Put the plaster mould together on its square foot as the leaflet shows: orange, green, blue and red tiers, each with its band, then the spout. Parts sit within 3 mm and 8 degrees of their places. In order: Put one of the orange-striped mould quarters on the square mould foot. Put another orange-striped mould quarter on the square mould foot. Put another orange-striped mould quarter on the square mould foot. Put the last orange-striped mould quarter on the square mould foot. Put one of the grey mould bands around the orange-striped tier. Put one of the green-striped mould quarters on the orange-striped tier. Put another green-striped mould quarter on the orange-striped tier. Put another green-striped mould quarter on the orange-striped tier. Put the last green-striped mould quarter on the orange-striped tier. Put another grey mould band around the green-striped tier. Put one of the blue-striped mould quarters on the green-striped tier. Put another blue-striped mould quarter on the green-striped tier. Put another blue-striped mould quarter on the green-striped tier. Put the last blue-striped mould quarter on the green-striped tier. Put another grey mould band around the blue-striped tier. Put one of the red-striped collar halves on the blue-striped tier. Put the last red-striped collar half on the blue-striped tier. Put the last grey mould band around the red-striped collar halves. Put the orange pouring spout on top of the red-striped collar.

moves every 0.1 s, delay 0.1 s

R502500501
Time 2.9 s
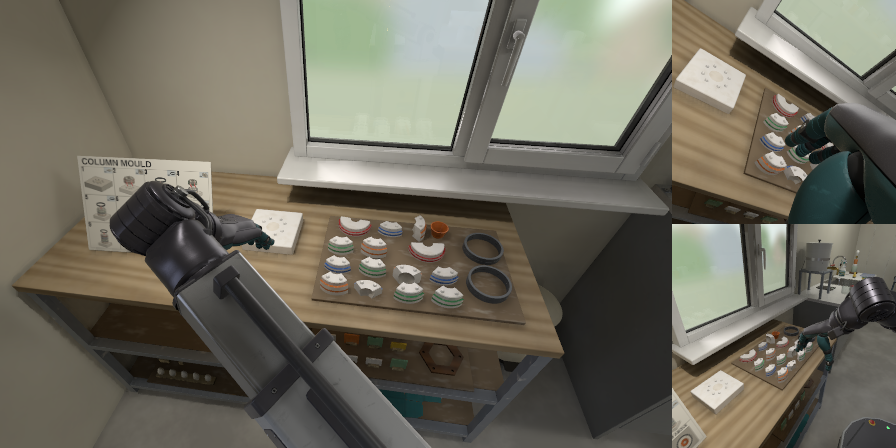C543 R454615350499600500541500591093t515490622i521603619m504605623r487605619l472601598e465574308

hold
Re499500500
R501500500e499499499
Re499499499
Re499498499
Re500497499
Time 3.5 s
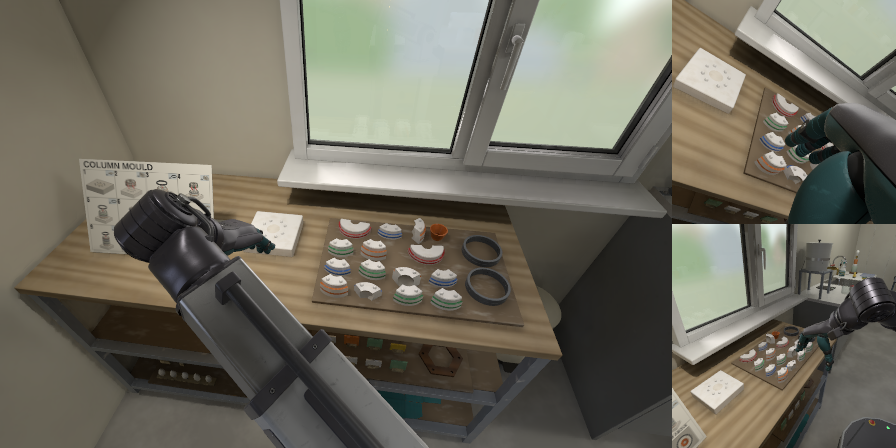C541 R453614350500600500539500592093t515490622i521603619m504605623r487605619l472601598e465573308

Re500498500
R502500501e500498500
Re500497499
Re500496499
Re500497499
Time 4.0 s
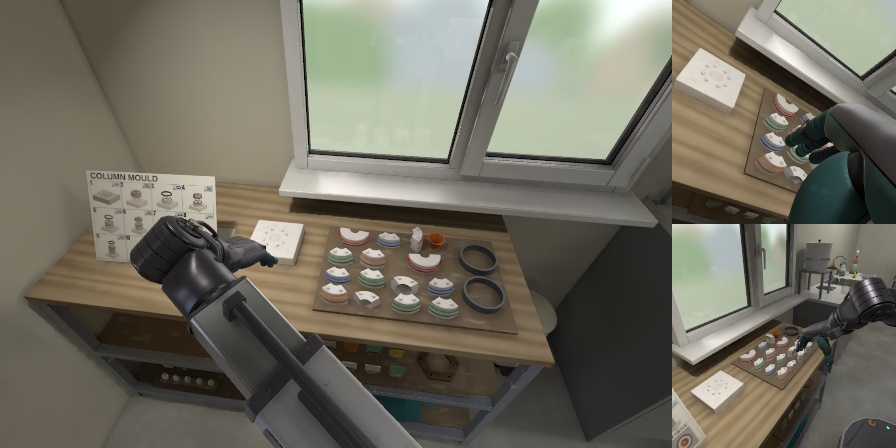C543 R456629346500600500539500592093t515490622i521603619m504605623r487605619l472601598e468586304

Re500498500
R502498500e500497499
Re499498500
hold
R501499501
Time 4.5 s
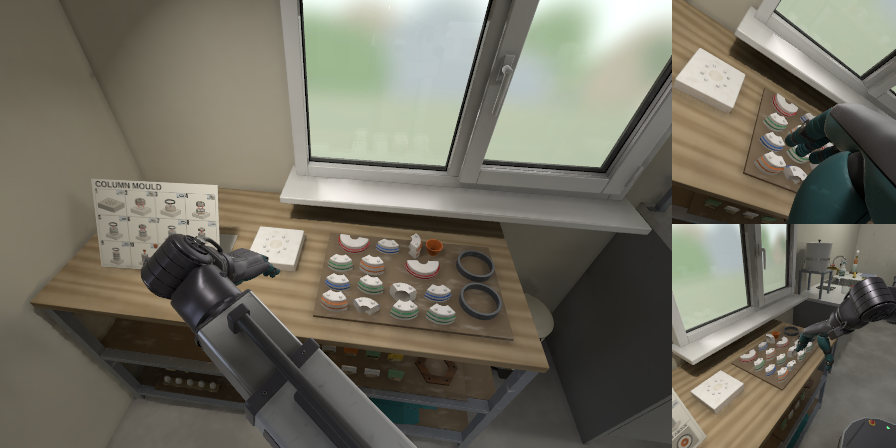C542 R455636349499600500540500592093t515490622i521603619m504605623r487605619l472601598e467592307

hold
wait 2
Rm500499500
Ri498500500m500488501r500493502l500499501
Ri496500500m500458493r500469502l501484506
Ri495500500m501445481r502439484l505455503
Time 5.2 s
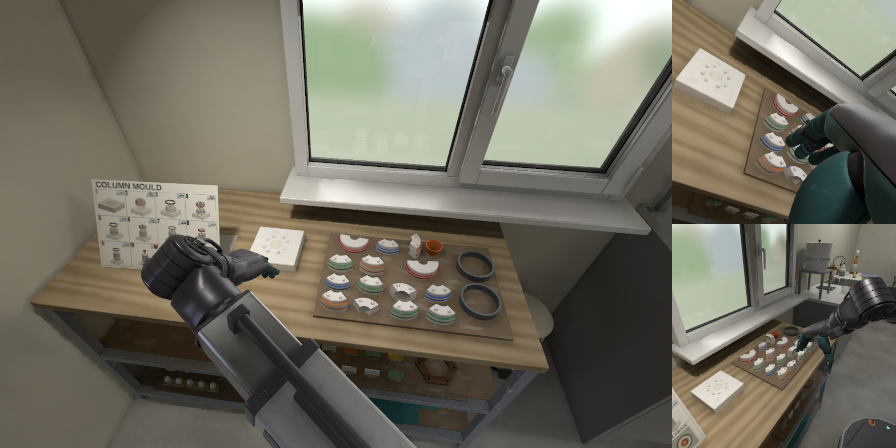C542 R455636349499600500540500592091t515490622i519603619m504589623r487595622l472598601e467592307

Rm502450469r503437461l508440484
Rr501460460l508452470
Rr501487477l505476473
Rm501495492r501498493l503492484
Rm500497493r501499497l502498496
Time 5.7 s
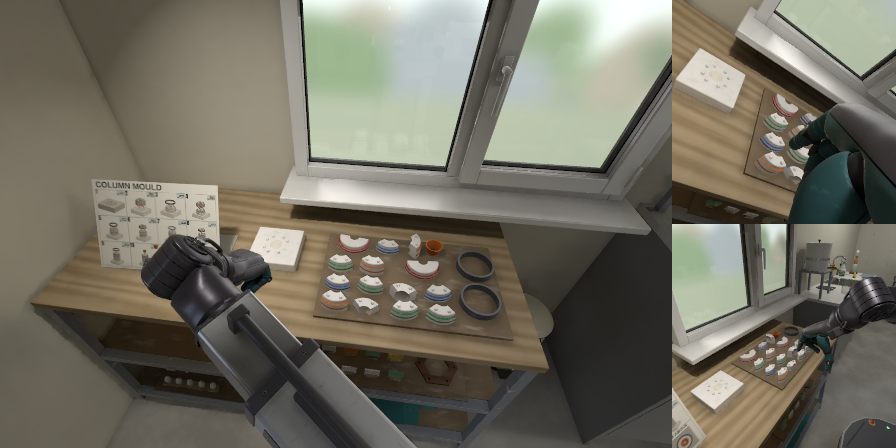C542 R455636349499600500540500592066t515490622i516603619m506539593r491533583l480535577e467592307

R507502507500499499500t500504500i499497501m500498495r501499495l502498495
R517505517499497498500t500507500i499494502
R524513525498496497500t500510500i500491502
R528525529499496497500t500510500i500490503
R529534529499496497500t500511500i500491502
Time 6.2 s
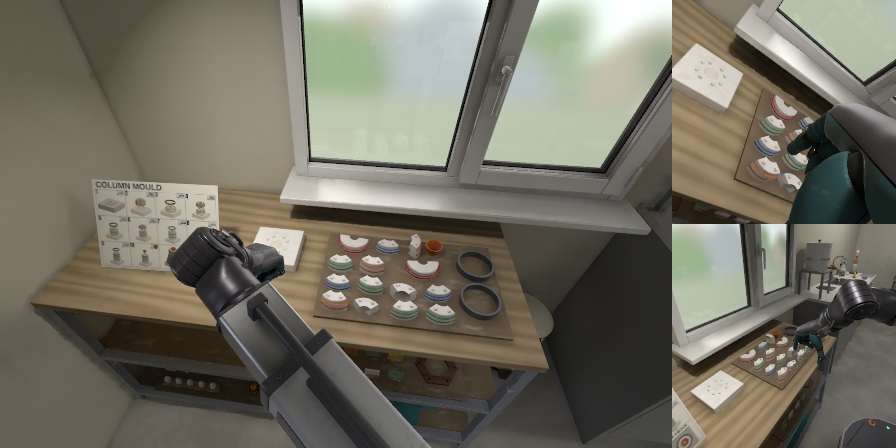C542 R462641358503600498536500593053t515499622i515596621m506536587r492532578l482532571e471595312

R528538529499496497500t500511500i500494501
R527540528500497498500t500510500i500493501
R527541527500497498500t500508500i500492501
R526540527500497498500t500506500i500490501
R526541527500498498500t500504500
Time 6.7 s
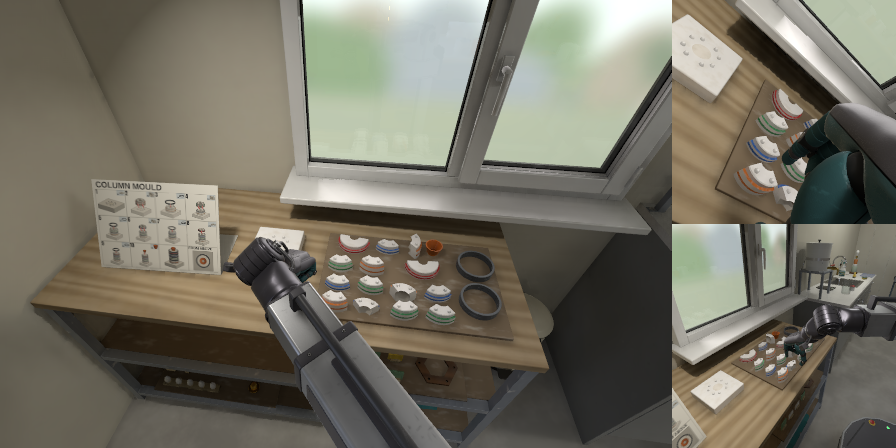C542 R477663373508600497530501596032t515513622i516583623m506536587r492532578l482532571e483612325

R525542526500498498500t500504500i500498500
R525542526500497498500t500505500
R525542526500496497500t500499500
R526542526500496497500t500500499
R523538524500497497500t500501500i499505500
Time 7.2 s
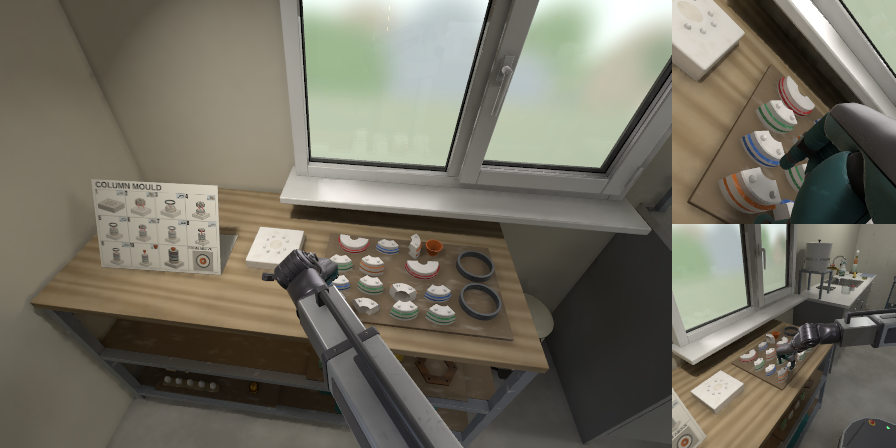C542 R491686388513599496524500597025t515518622i516579623m506536587r492532578l482532571e492631338

R519530519500497497500t500502500i500501500
R513519513500497498500t501516496i501485499m500499497r500499497l501500498
R506508506t499500500i499500500m501500500r500500499l500501500
Rt500498501i500501500
Ri499502500m500500501
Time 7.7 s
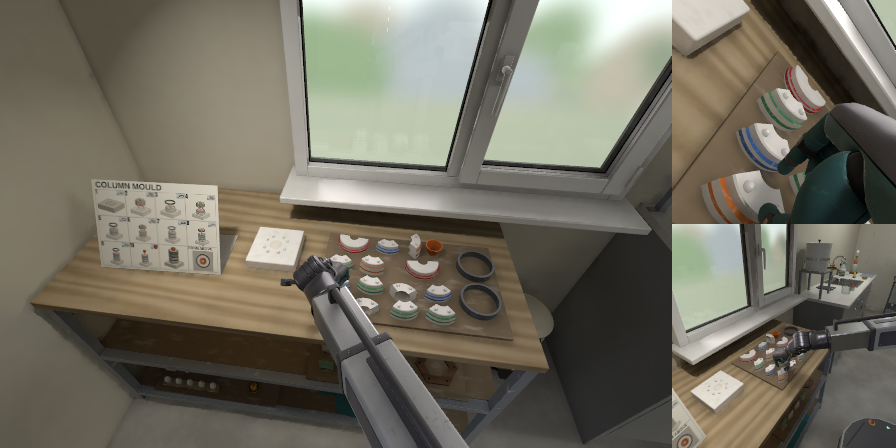C542 R497698395517599496520500598020t515522621i515578623m507536586r492532577l481532570e498643346

Rt501511498i501483498m500500499r500499499l501500500
Rt503529490i504466492m500498496r500499496l501499497
Rt500499500i500501500m500500501r499500500l501500501
R502499501t499487503i498514502m500501502r500500501
Rl500501502
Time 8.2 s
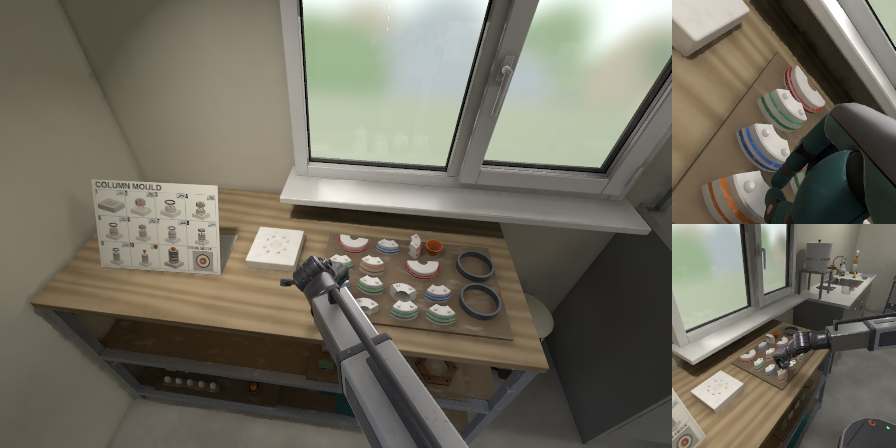C542 R497698395517599497520500598000t516534619i517562622m507535586r491531577l482532569e498643346

hold
Rt500497500i500502500
hold
hold
R502509499
R503517499
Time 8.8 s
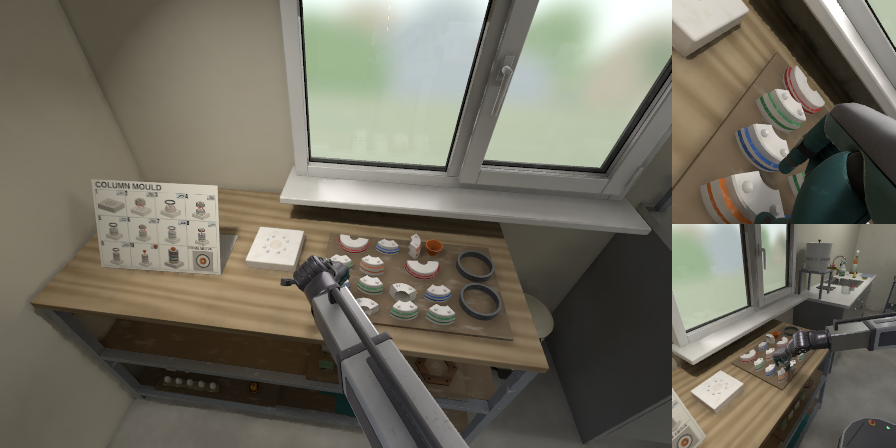C542 R498697395517599497520500598021t515520622i515575623m507537587r492531578l482533570e498643346

R502517499
R502513499
R501507500
hold
hold
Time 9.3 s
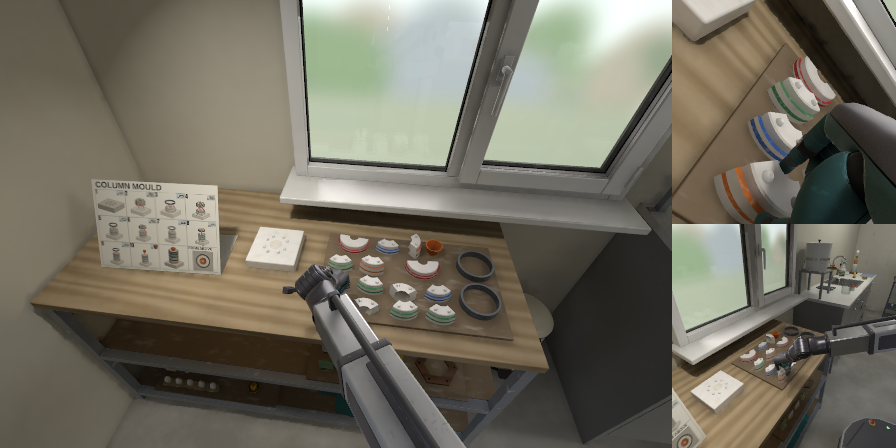C542 R498705394517599497520500598021t515520622i515575623m507537587r492531578l482533570e499649345

Rt500503500i500492500
Rt500506500i501489499
Ri501490499
Rt500505500i500499500
Rt500501499
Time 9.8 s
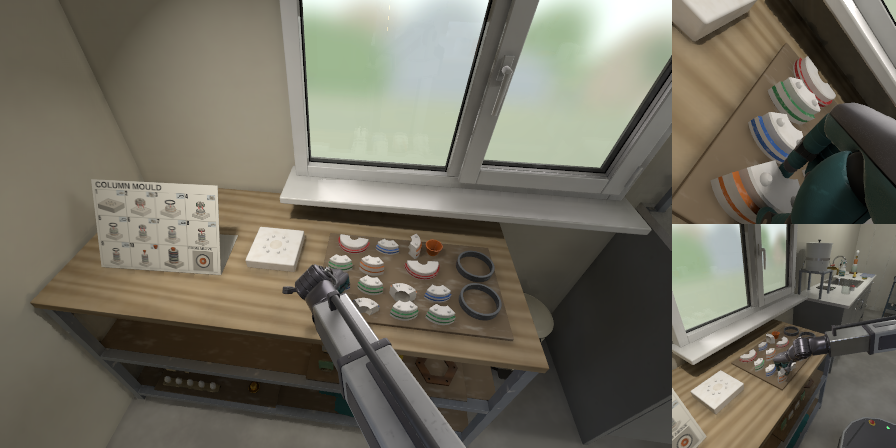C542 R498705394517599497520500598012t515524622i516565623m507537587r492531578l482533570e499649346

Rt500505498i500496499m500499498r500500499l501499499
Rt501508498i502489498m500498496r500499496l501499497
Rt501511497i502488498m500498496l502499496
Rt501511497i501491498m500498496r500499496l502499496
Rt501512497i501491498m500498496r500499496l502500496
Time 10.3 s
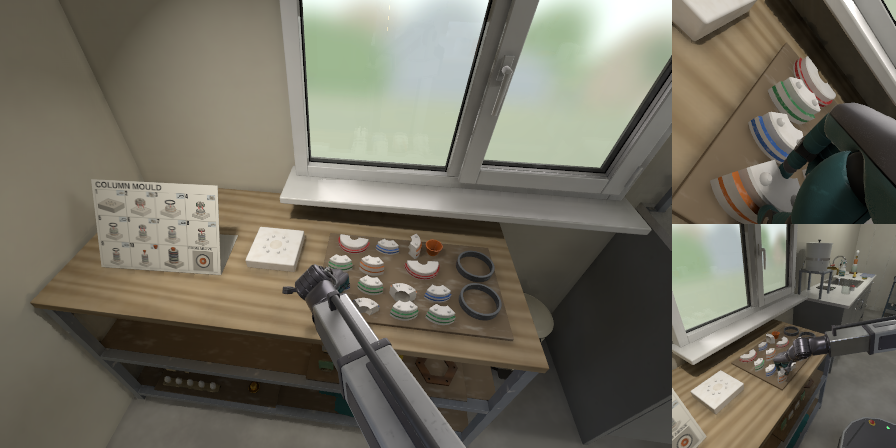C542 R498705394517599497520500598009t515526621i516565623m507535583r492530575l483531567e499649346

Rm500498496r500499496l501499496
R501498501m500499496r500499496l501499496
R501495501m500499496r500499496l501499496
R502488500m500499496r500499496l501500497
R502480500m500499496r500499496l500500498
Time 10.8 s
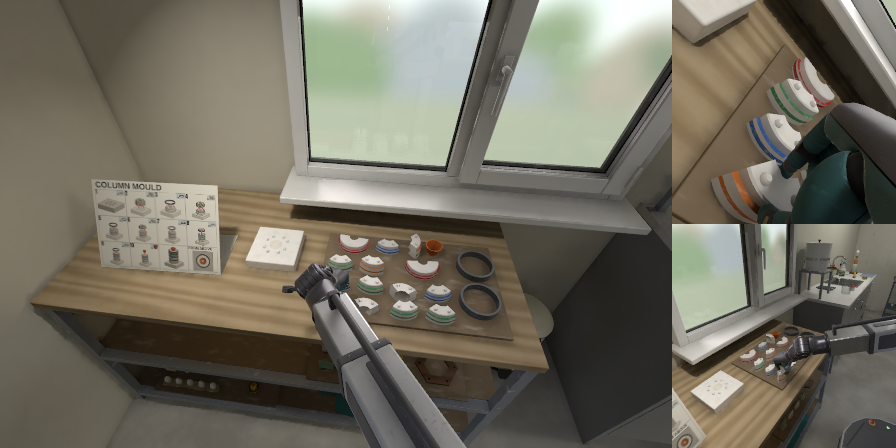C542 R498703394517598497520500598007t515526622i516564622m507533577r492529570l484530560e499648346

R501473501m500499496r500499496l500500498
R501470500
R501474500m500500497r500500497l500501499
R501481501
R501490501
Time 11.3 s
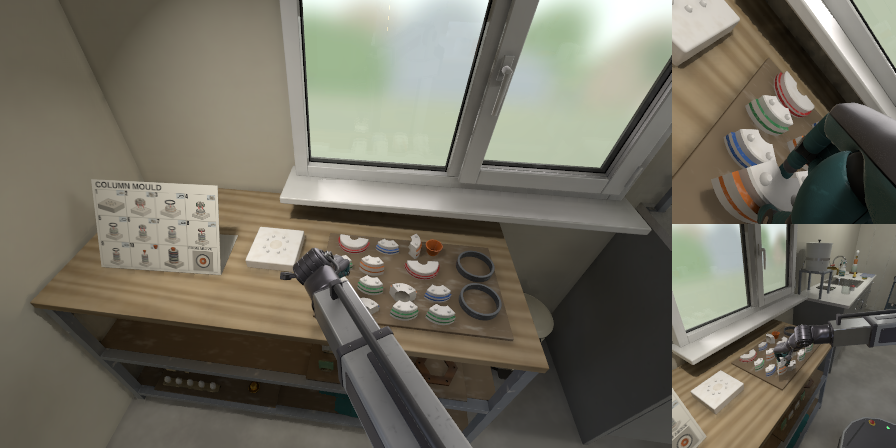C542 R498690394517599497520500598007t515526622i516564622m507532572r492528565l483531557e499637345

Rt502512496m500501498r499501498
hold
hold
B500501499
B498506496
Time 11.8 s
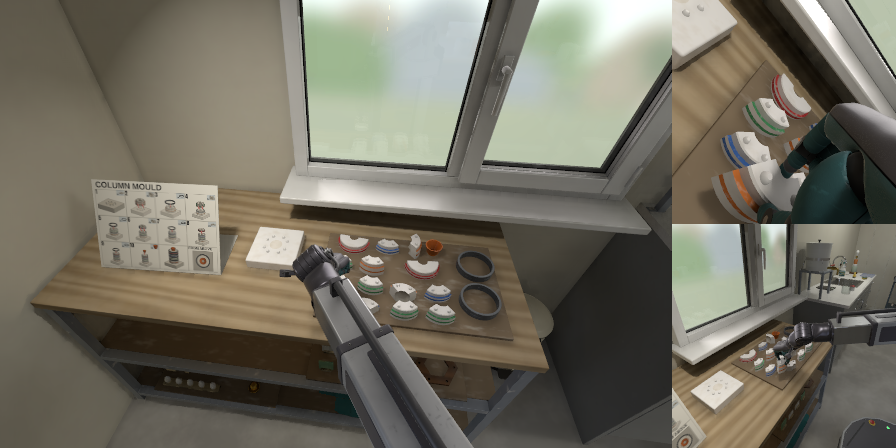C542 R498688394517599497520500598007t516527621i516565622m507533570r492529564l483531557e499635345

B496512491
B495518487
B493524483
B492530479
B491535475
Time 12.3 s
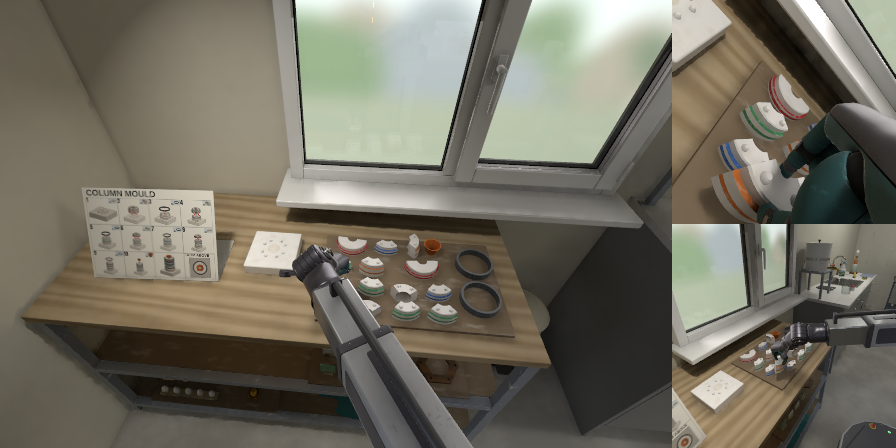C543 R498689395517599496521500598007t516527621i516565622m507533570r492529564l483531557e498636345

B489539472
B488543469
B488546467
B488548465
B487549464
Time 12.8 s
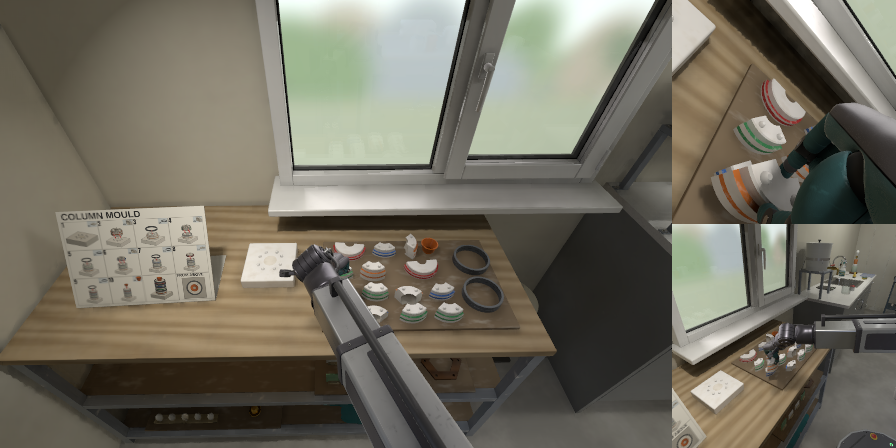C542 R497687396517599497521500598007t516527621i516565622m507533570r492529564l483531557e498634346

B487549464
B487551464
B487549465
B487547466
B488545468
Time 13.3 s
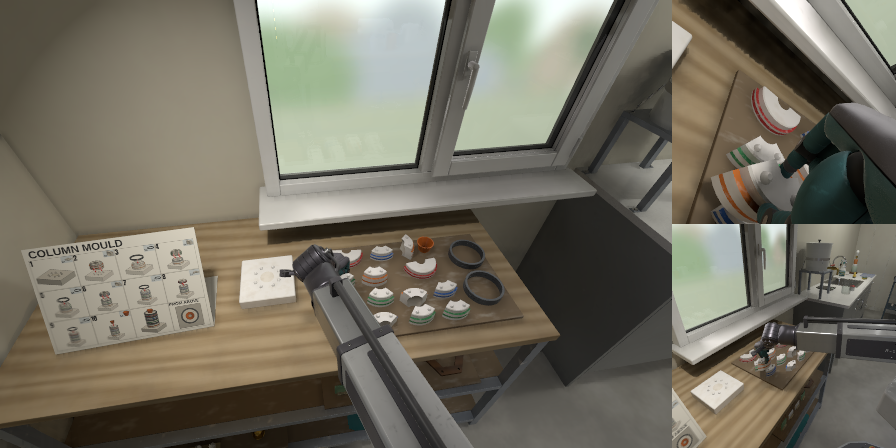C543 R498687395517599496521500598007t516527621i516565622m507533570r492529564l483531557e500634345

B489541471
B490536473
B491531477
B493527481
B494521485
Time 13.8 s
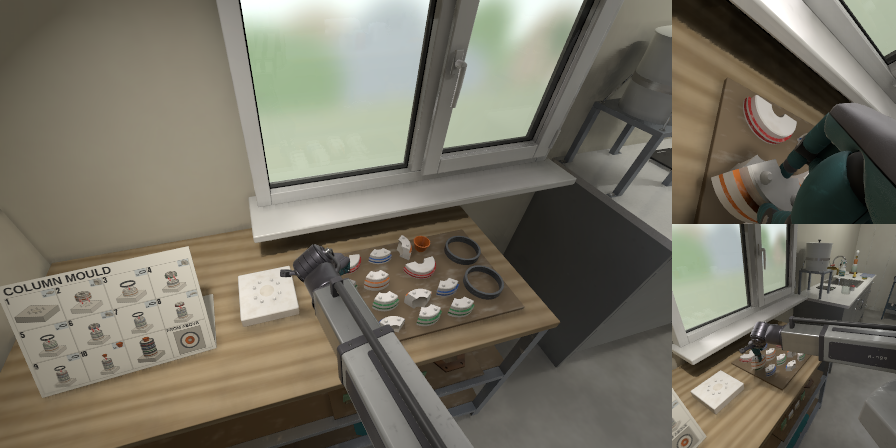C543 R495691396517599496522500598007t516527621i516565622m507533570r492529564l483531557e496638346

B496514489
B497509494
hold
hold
hold
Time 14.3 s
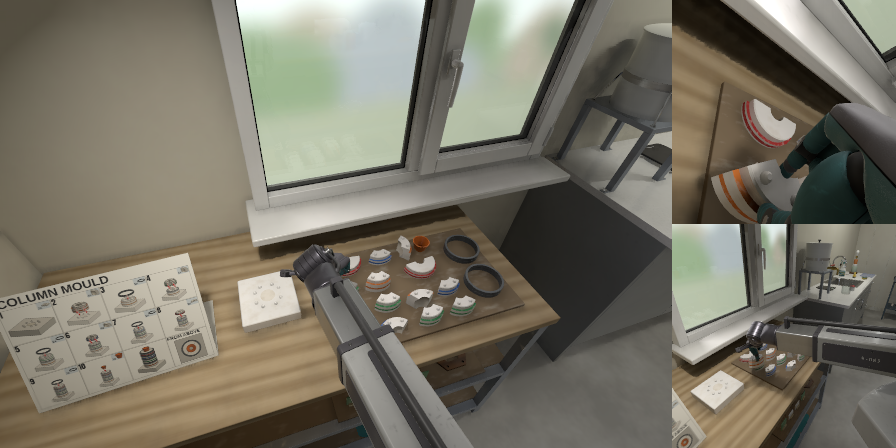C542 R499685395517599497520500598007t516527621i516565622m507533570r492529564l483531557e500632346

hold
hold
hold
hold
R496495501500488500500
R489491502499476500500
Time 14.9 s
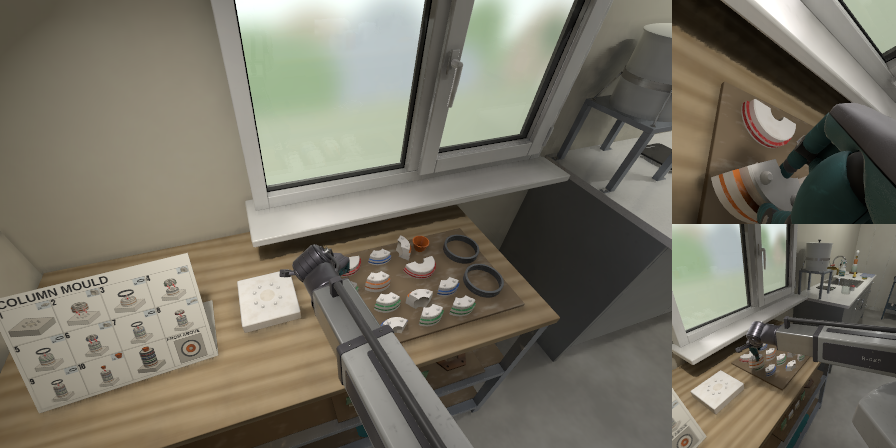C543 R501690395517598497517500598007t516527621i516565622m507533570r492529564l483531557e503636345

R484492503499470500500
R480495503499468500500
R476496504499466500500
R473498505499466500500
R470500505499466500500
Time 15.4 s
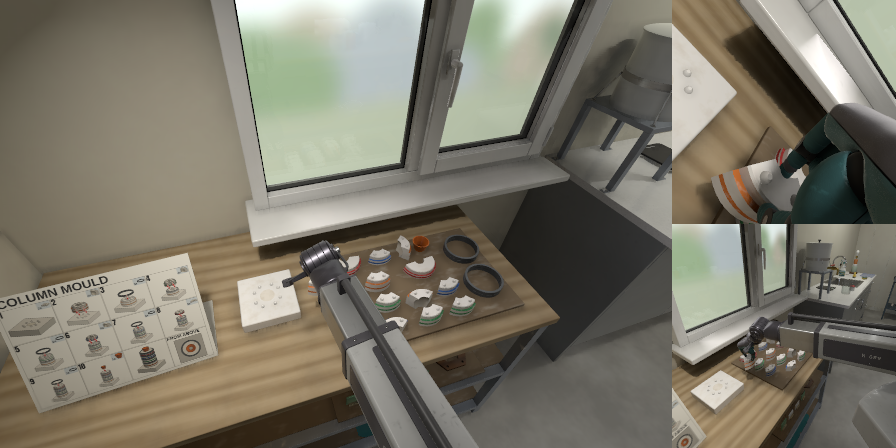C543 R489687396518598506460502591007t516527621i516565622m507533570r492529564l483531557e505634347

R469502505499465500500
R469503506499465500500
R469505506499466500500
R470507505499466501500
R472508505499465501500
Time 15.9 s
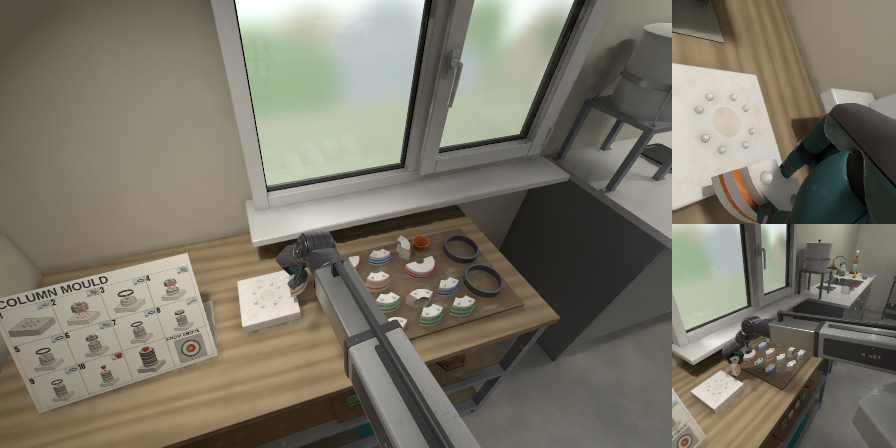C543 R473688399514598514416505554007t516527621i516565622m507533570r492529564l483531557e502635357

R475508504500466500500
R479509504500467500500
R485509503500470500500
R490508503500475500500
R495504501499486501500
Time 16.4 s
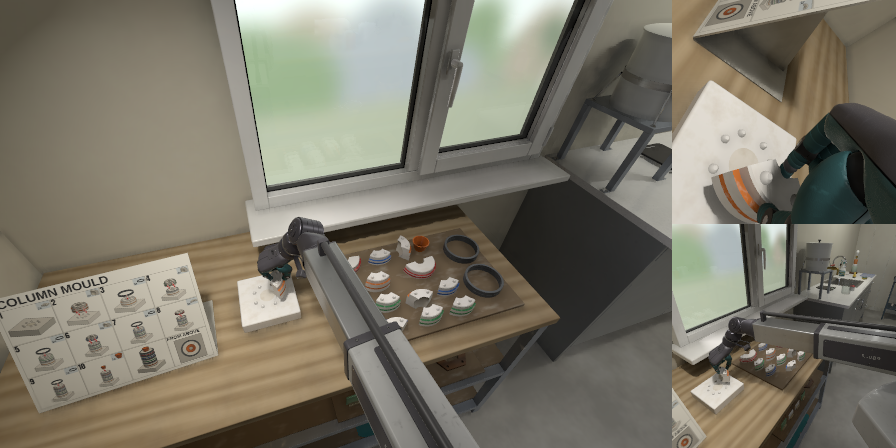C543 R460693401505598521400506494007t516527621i516565622m507533570r492529564l483531557e495639373

hold
hold
R501499501500500500500
R502500501
R504504501500499500500
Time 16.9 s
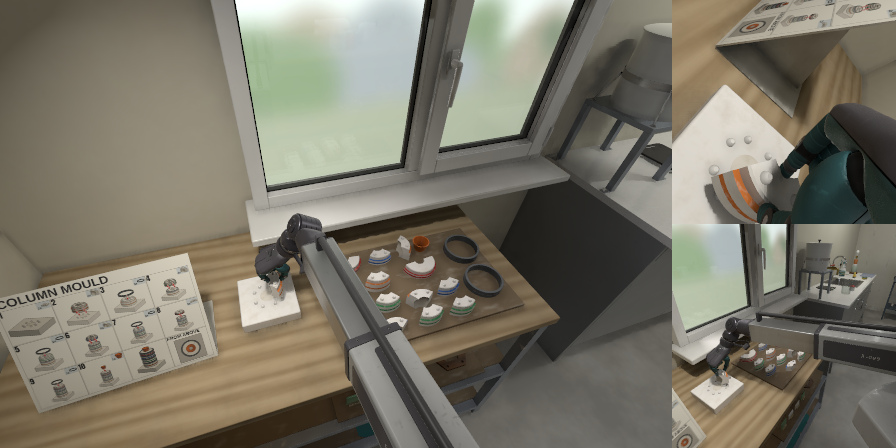C543 R458694401502598521402505482007t516527621i516565622m507533570r492529564l483531557e494640377

R506509502
R505509502500499500500
R503506501
R502505500
R501505500t501509498i501493499
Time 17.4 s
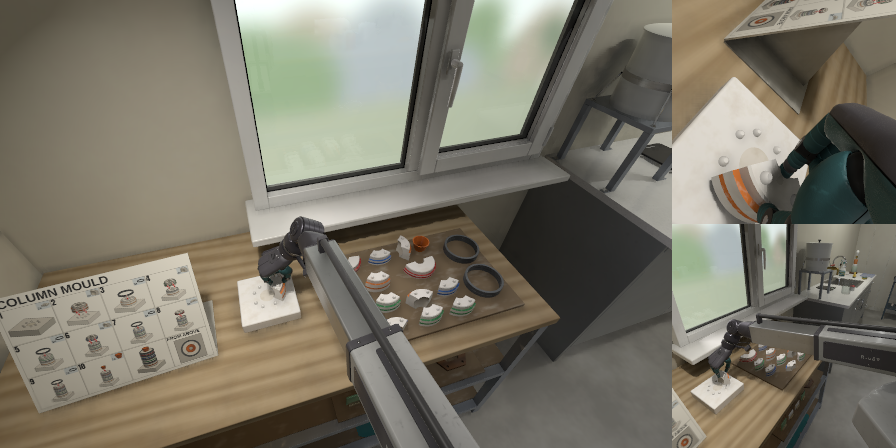C543 R460698402501598521402506480007t516527621i516565622m507533570r492529564l483531557e496644377

Rt500503500i500498500r500500499
Rt500499500i500500499r500499500
Rr499500500
Rt500499500i500501500r500501500
Rr500501500
Rt500498500i500503500r500500499
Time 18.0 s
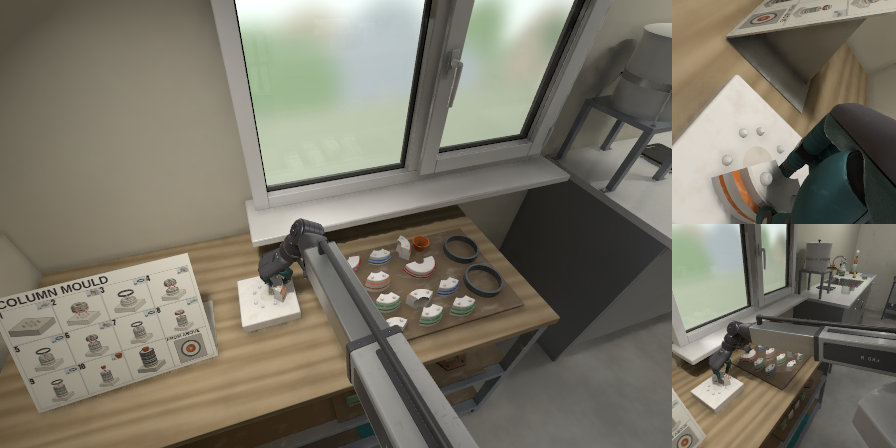C543 R460700402502598521402506480011t515524622i516567623m507533570r492529565l483531557e495644377

Rt500495500i500507500m500500504r500500503l500500503
Ri500507500m500501506r500501505l500500504
Rm500502511r500501506l500500509
Ri500503500m500502507l500500505
Rm499503505r499501503l500500506
Ri499501500m499501505r499501503l500500504
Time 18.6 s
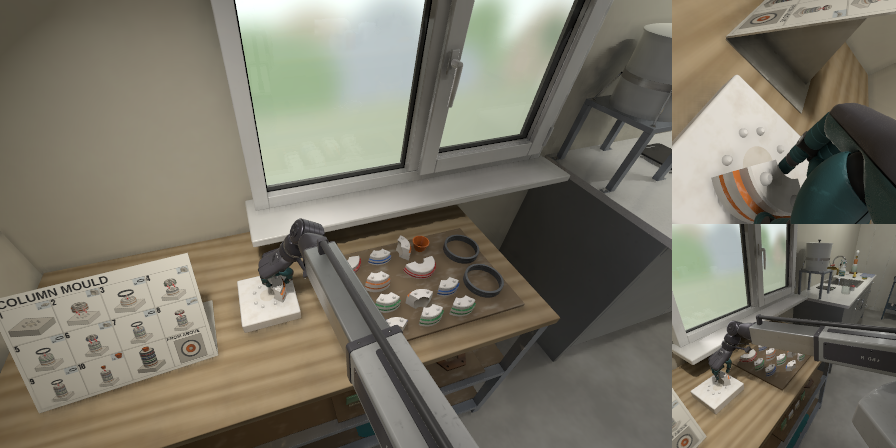C543 R460700402502598521402506480020t515520622i516574623m507534580r492530572l482531564e495644377

Rm500501506r500501503l500500504
Rr500501503l500501502
Rm500501502r500501502l500501502
Rr500500502l500501502
Rl500501502
hold
R502501501
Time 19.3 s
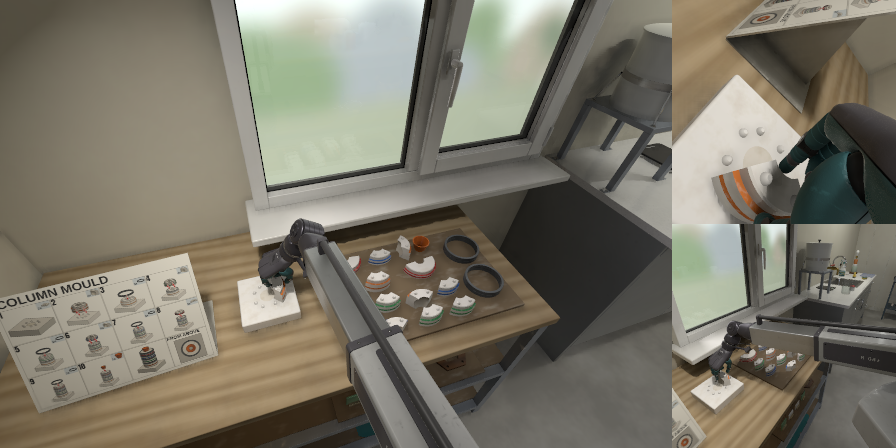C543 R460700402502598521402506480022t515519622i515575623m506537586r492531578l482532570e495644377

hold
R501500500
hold
hold
hold
R501486500
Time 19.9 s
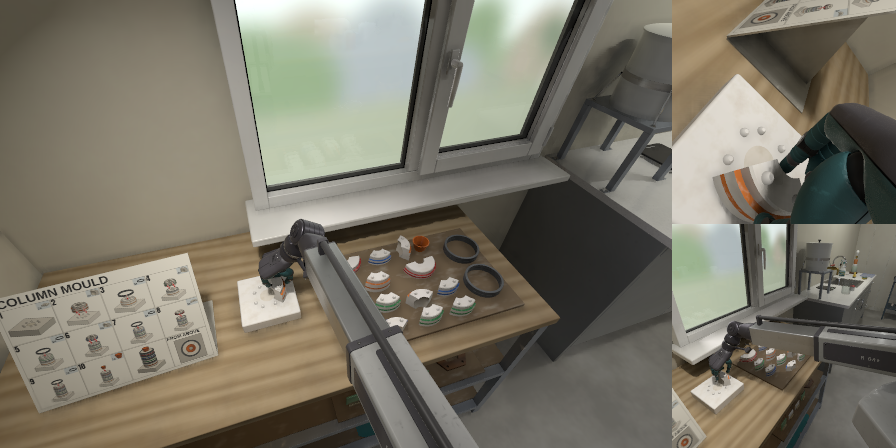C543 R460700402502598521402506481022t515519622i515575623m506537586r492531578l482532570e496645377

R503473501500502500500
R509477504498513500500
R517487509496525500500
R523493512495530501500
R527494514495532501500
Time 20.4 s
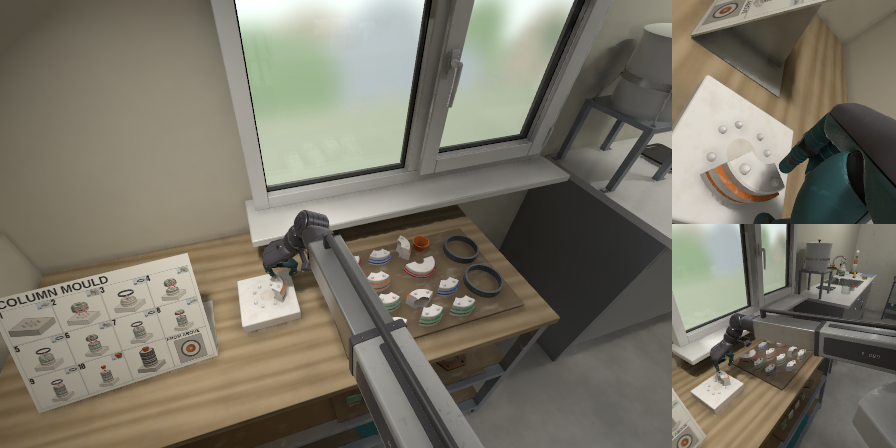C543 R465691405506599516400505506022t515519622i515575623m506537586r492531578l482532570e498637376

R531496516496532502500
R535497517496532502500
R539498518496532503500
R541498519497532503500
R543499520497532503500
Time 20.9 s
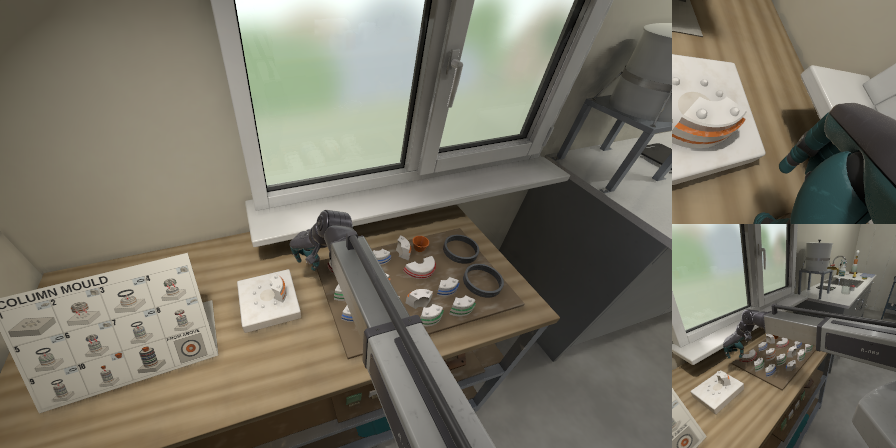C543 R486689414506600500426504567022t515519622i515575623m506537586r492531578l482532570e513635374

R545500521498532504500
R547502522499532504500
R547503521499531504500
R549503522499532505500
R549503522500532505500
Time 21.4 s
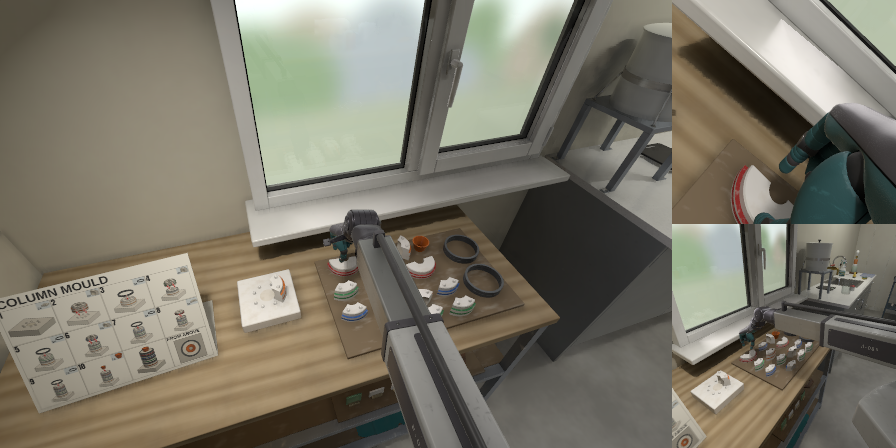C543 R508690424496600496472503596022t515519622i515575623m506537586r492531578l482532570e525636376

R548505521501532504500
R547506520501532504500
R546506520502532504500
R545506519502531504500
R543506518503531504500
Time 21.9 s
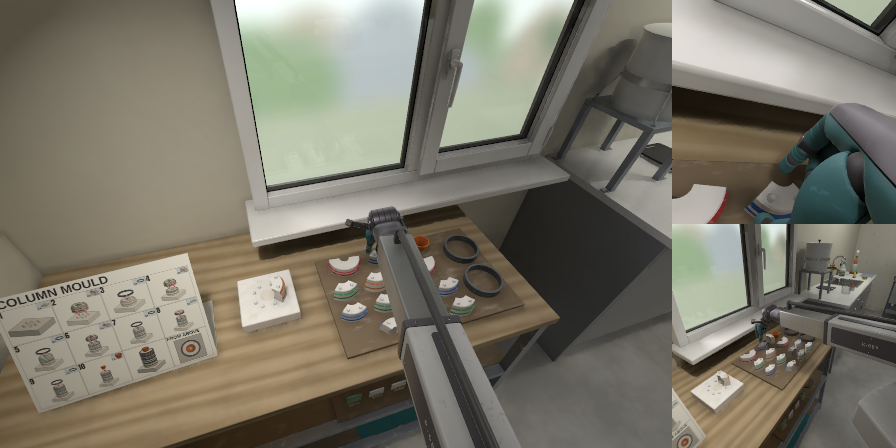C543 R533693436485599503532502595022t515519622i515575623m506537586r492531578l482532570e537640381

R541507517504532503500
R538507516504533502500
R535507514504532502500
R531508513505532502500
R527509511505532501500
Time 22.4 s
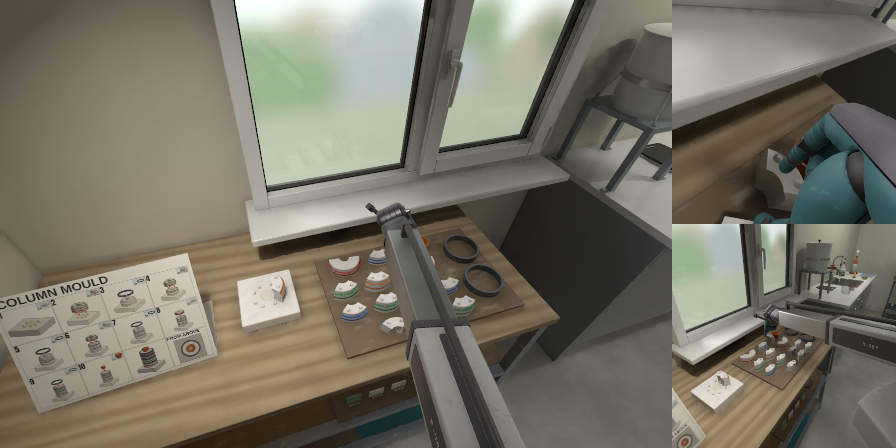C543 R554696445484597520580501560022t515519622i515575623m506537586r492531578l482532570e543644390

R520507508504528501500
R514505506503522500500
R508503503502513499500
hold
hold
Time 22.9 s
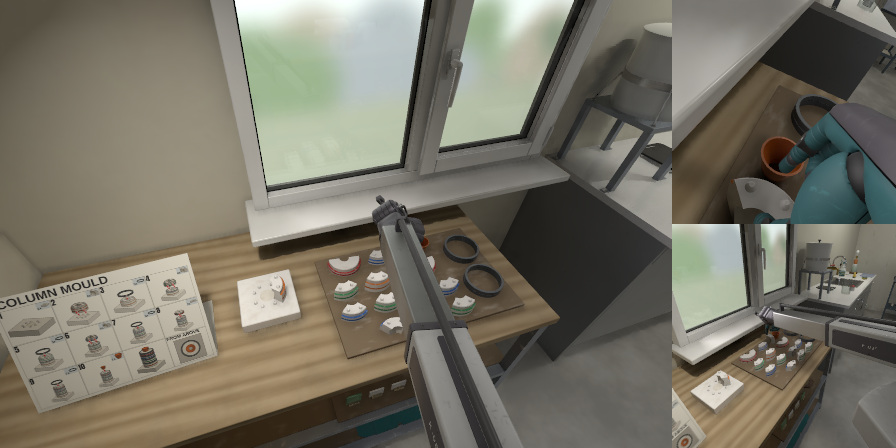C543 R562699449493595530597500524022t515519622i515575623m506537586r492531578l482532570e542649398

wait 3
R500501500
hold
R501500500
hold
hold
R504508503
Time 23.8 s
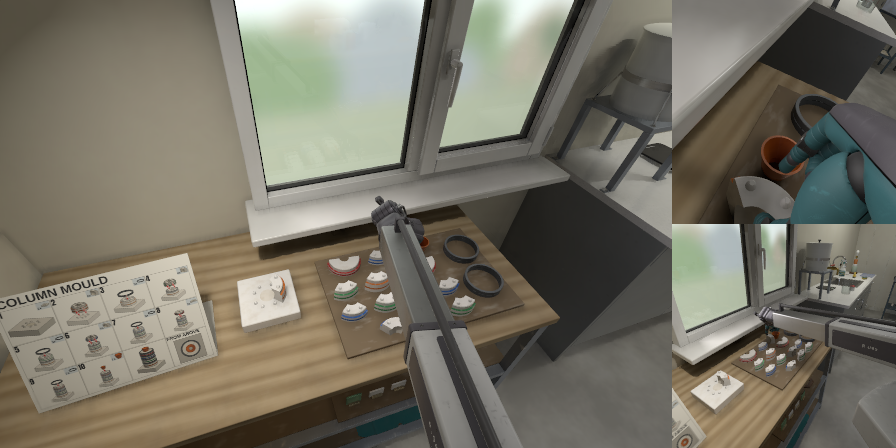C543 R562699449493595530597499524022t515519622i515575623m506537586r492531578l482532570e541649399

R506516505
R504517504
R502513501500500501500
R501507500
hold
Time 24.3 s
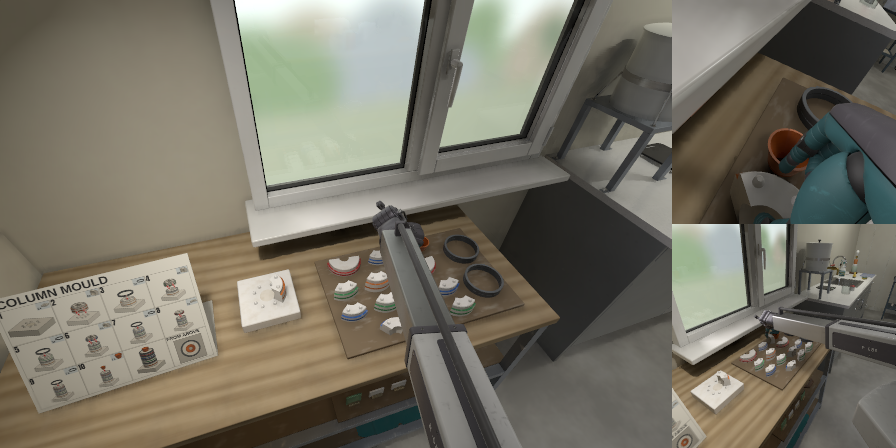C543 R563706450492595530597500524022t515519622i515575623m506537586r492531578l482532570e543655400

hold
Rt499503500i500494500
Rt499505500i500493500
Rt500505500i501492500
Rt500504500i501492499
